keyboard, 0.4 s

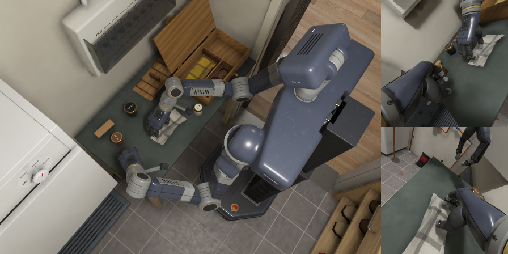R -91 1240 468, 1 100 -2, -64 -1 -76, 44, tips 15 18 125, 21 77 126, 4 76 126, -13 76 122, -28 79 110. L -182 1163 308, -5 99 13, 41 14 -90, 20, tips 15 -29 124, 21 -64 126, 4 -64 125, -12 -65 121, -27 -67 109. Base. Camera 2120, 3 93 36, 100 -3 0

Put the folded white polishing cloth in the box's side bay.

R> a4 s3 z6 thumb 0 -3 0 index 0 2 0 middle 0 2 0 ring 0 3 0 little 0 3 0
